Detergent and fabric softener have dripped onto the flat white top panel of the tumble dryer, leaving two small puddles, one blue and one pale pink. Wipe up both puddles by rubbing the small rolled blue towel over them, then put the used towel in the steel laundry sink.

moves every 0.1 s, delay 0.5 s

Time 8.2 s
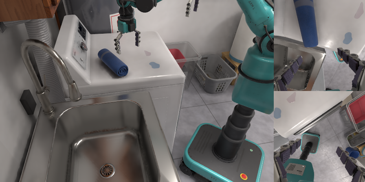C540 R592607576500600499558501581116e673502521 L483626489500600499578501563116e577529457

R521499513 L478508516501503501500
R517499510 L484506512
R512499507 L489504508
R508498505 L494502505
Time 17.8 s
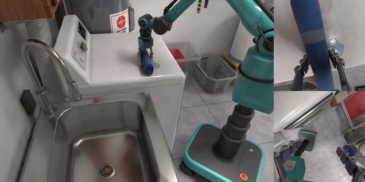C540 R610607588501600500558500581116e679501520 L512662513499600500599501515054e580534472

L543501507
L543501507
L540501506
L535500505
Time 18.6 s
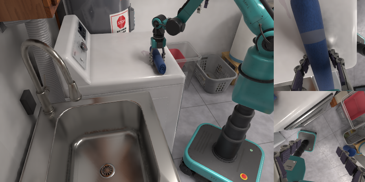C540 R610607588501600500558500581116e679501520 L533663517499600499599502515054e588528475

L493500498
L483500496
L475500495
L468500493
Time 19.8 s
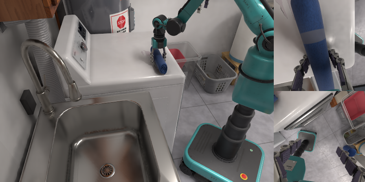C540 R610606588501600499558500581116e679501520 L528663516500600499599500515055e584531474

L487501497
L496501499
L506501500
L515501502
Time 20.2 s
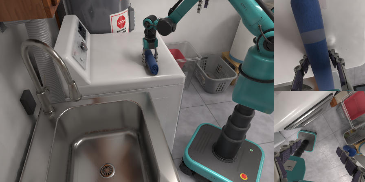C540 R610606588501600499558500581116e678501520 L516663514500600499599500515055e580534473

L526501504
L534500506
L540500506
L543500507
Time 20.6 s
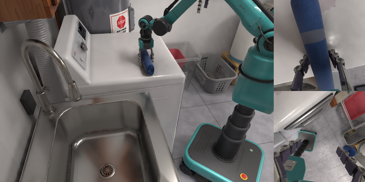C540 R610607588501600499558500581116e678501520 L512663513500600499599500515055e579535472

L544499507
L543499507
L540499506
L535499505
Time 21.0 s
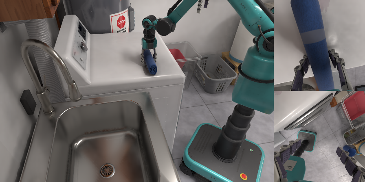C540 R610607588501600500558500581116e679501520 L519663515499600499599501515055e583532473

L528499504
L521499503
hold
L503500500
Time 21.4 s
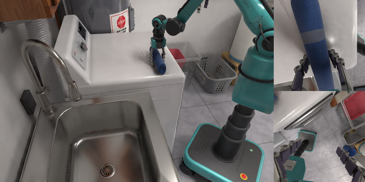C540 R610607588501600499558500581116e679501520 L533664517499600500599502515054e588528475

L493501498
L483501496
L474500495
L467501493
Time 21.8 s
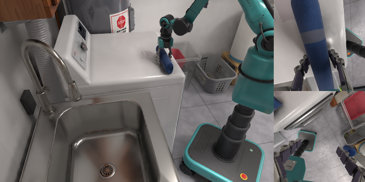C540 R610606588501600499558500581116e679501520 L542664518499600500599501515054e591526476

L461501492
L458501491
L456501491
L456501491
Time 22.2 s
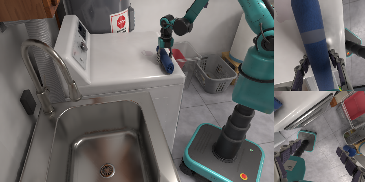C540 R610606588501600499558500581116e679501520 L540664518500600499599500515054e589527476

L459502492
L463502492
L470502494
L477502495
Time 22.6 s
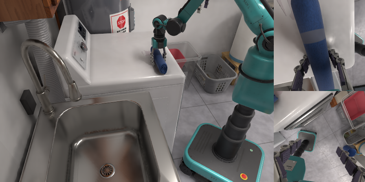C540 R610606588501600499558500581116e678501520 L528664516500600499599500515055e584530474

L485502496
L491502497
hold
hold
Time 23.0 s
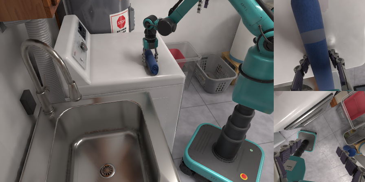C540 R610606588501600499558500581116e678501520 L516663514500600499599500515055e580534473

hold
hold
L500502499
L504501500
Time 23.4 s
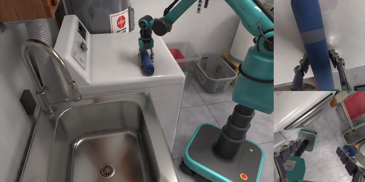C540 R610606588501600499558500581116e678501520 L512663513500600499599500515055e578535472

L512501501
L520501503
L530501504
L536500506
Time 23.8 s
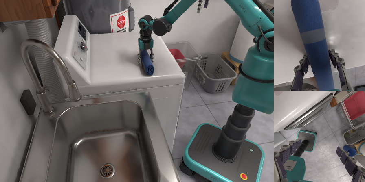C540 R610606588501600499558500581116e678501520 L512663513500600499599500515055e578535472

L541500507
L544500508
L546500507
L546499507
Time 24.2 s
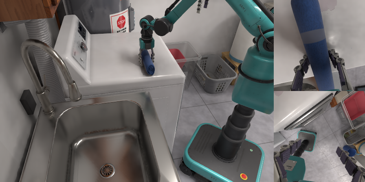C540 R610607588501600500558500581116e679501520 L515663514499600499599501515055e581533473

L545499506
L542500506
L537500505
L530500505
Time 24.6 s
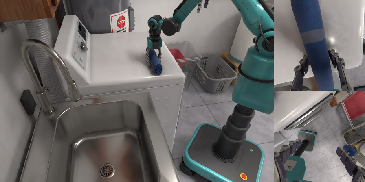C540 R610607588501600499558500581116e679501520 L528663516499600499599502515054e586529475

L523501504
L515502502
L507502500
L499501499
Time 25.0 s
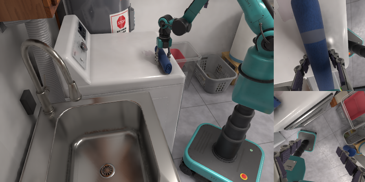C540 R610606588501600499558500581116e679501520 L542664518498600500599502515054e592526477

L490501497
L482501496
L473501495
L467501494
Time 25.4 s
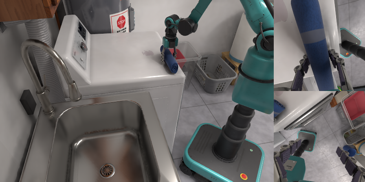C540 R610606588501600499558500581116e679501520 L549664519499600499599501515054e594525478

L461501492
L457501491
L454502490
L452502490
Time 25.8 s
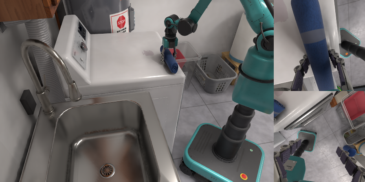C540 R610606589501600499558500581116e678501520 L546664519500600500599500515055e592526477

L452502490
L452502491
L454502495
L456502500
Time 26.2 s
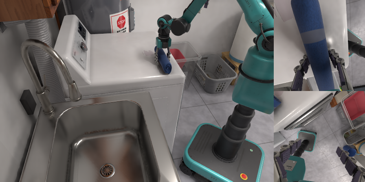C540 R610606589501600499558500581116e678501520 L535664517500600500599500515055e587529475

L460502510
L465502520
L471502531
L476502541
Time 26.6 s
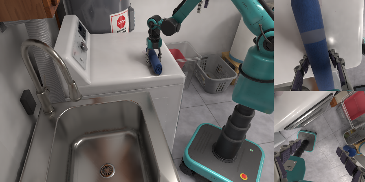C540 R610606588501600499558500581116e678501520 L521663515500600500599500515055e581533473

L482502548
L486502552
L490501553
L493501552
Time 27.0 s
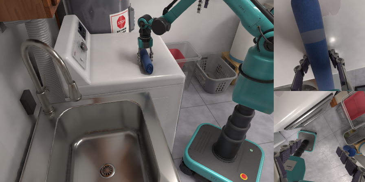C540 R610606588501600500558500581116e678501520 L509663519500600500599500515055e577539475

L495501547
L496501541
L498501530
L499500522
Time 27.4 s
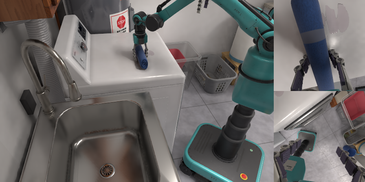C540 R610606588501600500558500581116e678501520 L503663533500600499599500515054e576548482

L500500512
hold
hold
hold
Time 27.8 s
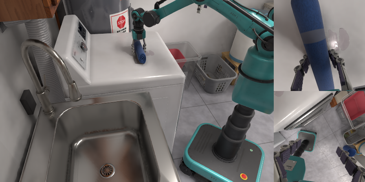C540 R610606588501600500558500581116e679501520 L502663548500600499599500515054e576556488

hold
hold
hold
hold
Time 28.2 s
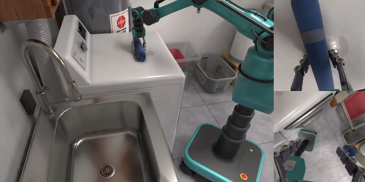C540 R610606588501600500558500581116e679501520 L502663552499600500599501515054e576558489

L501500500
L503501501
L506501501
L513501502
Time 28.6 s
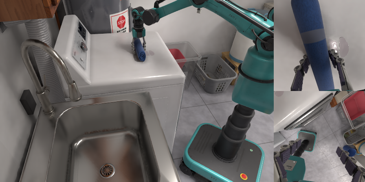C540 R610606588501600500558500581116e679501520 L502663553499600500599501515054e576558489

L520501503
L527501505
L533500505
L538500506
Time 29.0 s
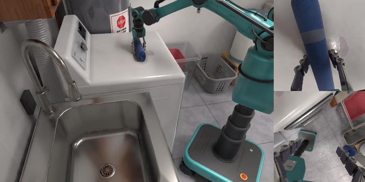C540 R610606588501600500558500581116e679501520 L502663553499600500599501515054e576557489

L541500506
L543500507
L543500507
L542500506
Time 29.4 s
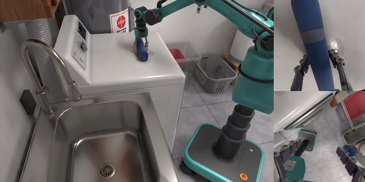C540 R610607588501600499558500581116e679501520 L508663554499600500599501515054e579553490

L539500506
L534500505
L529500504
L521500502
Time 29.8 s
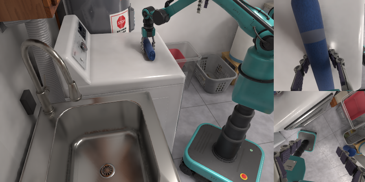C540 R610607588501600499558500581116e679501520 L521663556499600500599501515054e585546491

L515500501
L506500500
L498500499
L489500497
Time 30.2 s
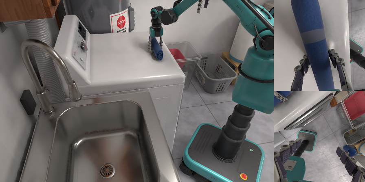C540 R610607588501600499558500581116e679501520 L533664558499600500599501515054e590542493

L480501496
L472501494
L466501493
L460501491
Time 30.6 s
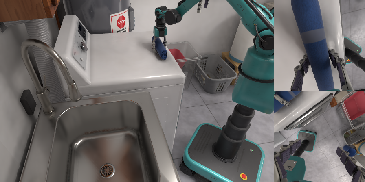C540 R610607588501600499558500581116e679501520 L537664558499600500599501515054e591541493

L456502490
L454502490
L454502490
L455502490
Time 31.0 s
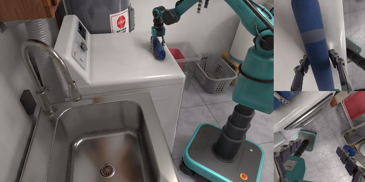C540 R610606589501600499558500581116e679501520 L532664558500600500599500514054e588544492

L458502490
L462502491
L468502492
L475502494
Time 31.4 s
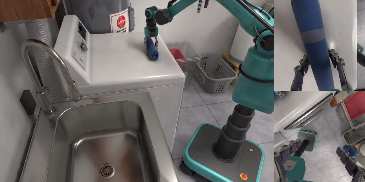C540 R610606588501600499558500581116e679501520 L519663556500600500599500514055e582550491

L483502495
L491502497
L499502498
L508502500
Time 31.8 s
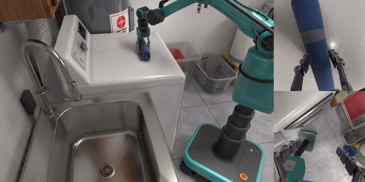C540 R610606588501600499558500581116e679501520 L507663554500600500599500514055e577556490

L516501501
L526501503
L532501504
L538501506
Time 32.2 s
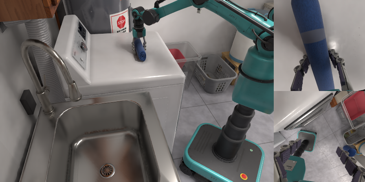C540 R610606588501600499558500581116e679501520 L502663553500600500599500515055e576558489

L541500507
L544500507
L545500507
L546500507
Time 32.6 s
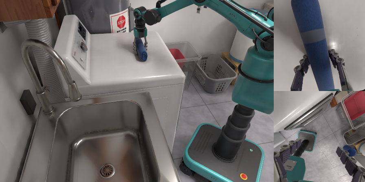C540 R610607588501600500558500581116e679501520 L507663554499600500599501515055e579553490

L544500507
L542499506
L538500505
L533500504
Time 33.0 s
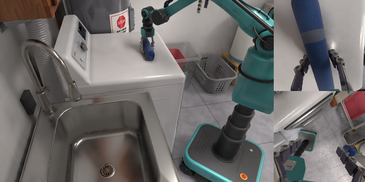C540 R610607589501600499558500581116e679501520 L520663556499600500599502515054e585547491

L527501504
L520501502
L514502501
L506501500
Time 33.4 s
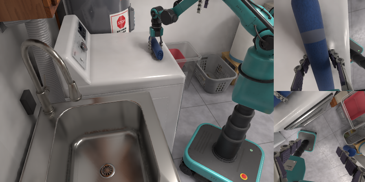C540 R610607589501600499558500581116e679501520 L534664558499600500599501515054e591542493

L498501499
L489501497
L480501496
L470501494
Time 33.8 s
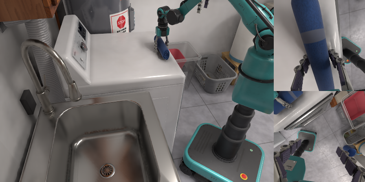C540 R610606588501600499558500581116e679501520 L542664559499600500599501515054e594540494

L463501492
L457502491
L453502490
L449502489
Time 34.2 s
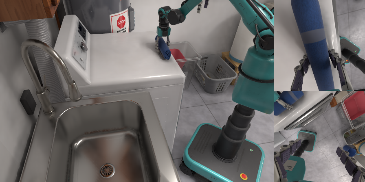C540 R611606589501600499558500581116e679501520 L542664559499600500599501515055e593540494

L447502489
L446502488
L447503489
L450503489
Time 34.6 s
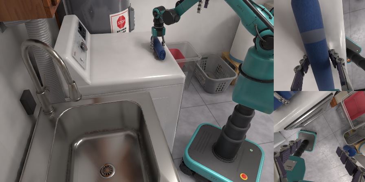C540 R610606589501600499558500581116e679501520 L531664558500600500599500514055e587544492

L454503490
L460503491
L466502491
L474502493
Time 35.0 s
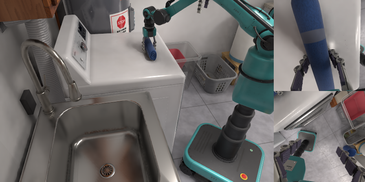C540 R610606589501600499558500581116e678501520 L515663555500600500599500514055e581552491

L482503494
L489503496
hold
L496503497
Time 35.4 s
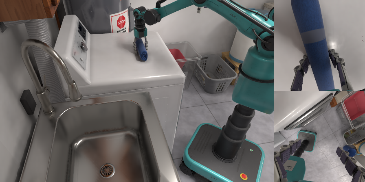C540 R610606588501600499558500581116e678501520 L502663553500600500599500515055e575560489

hold
hold
L496498497
L498494497
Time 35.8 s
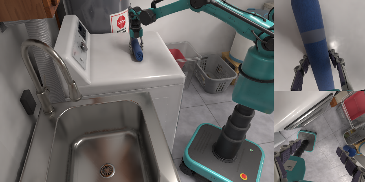C540 R610606588501600499558500581116e679501520 L497663552500600500599500515055e574562489

L505489498
L516485499
L529483499
L539485499
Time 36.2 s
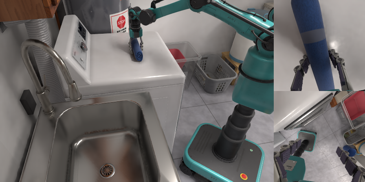C540 R610606589501600499558500581116e679501520 L497663552500600500599500515055e574562489

L548488500
L554491501
L559494501
L562496501
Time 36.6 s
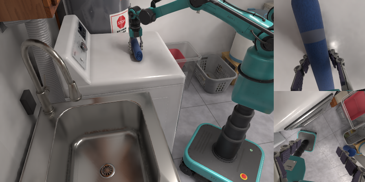C540 R610607588501600499558500581116e679501520 L498660552499600500599501515054e576556488

L562498500
L561499500
L557502499
L551504499
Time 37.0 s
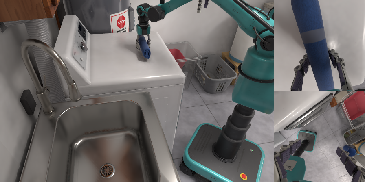C540 R610607589501600499558500581116e679501520 L514657552498600500599502515054e584543488

L542506500
L532507500
L520508500
L510508499
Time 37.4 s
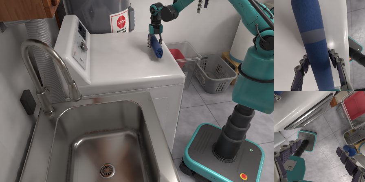C540 R610606588501600499558500581116e679501520 L533657552498600500599502515054e592535488

L504505499
hold
hold
hold
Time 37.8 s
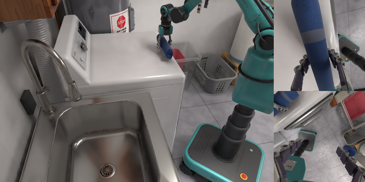C540 R610607589501600499558500581116e679501520 L547660552499600500599501515054e597532489

hold
hold
L500498498
hold
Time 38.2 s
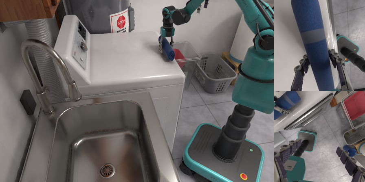C540 R610607589501600499558500581116e679501520 L548662552499600500599501515054e596533490

hold
L500499498
L500502499
L500504499
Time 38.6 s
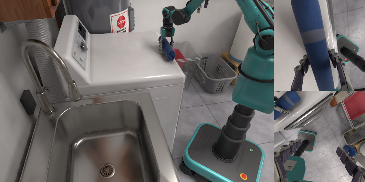C540 R610607589501600499558500581116e679501520 L548662552499600500599501515054e596533490

L500504499
L500503499
L500502499
L499501498
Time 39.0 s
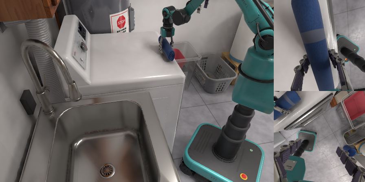C540 R610607589501600499558500581116e679501520 L548662552499600500599501515054e596534490

L497501498
L494501498
L491501497
L489501496
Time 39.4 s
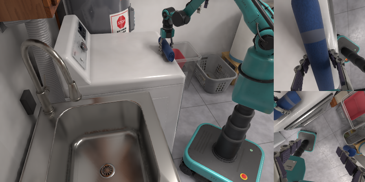C540 R610607589501600499558500581116e679501520 L548664552499600500599501515054e596535491

L487501495
L485501493
L484501490
L483501486
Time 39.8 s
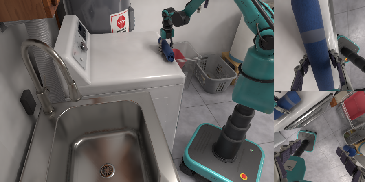C540 R610606589501600499558500581116e679501520 L547664552499600500599501515054e595535491

L483501481
L483501478
L482501474
L482501473
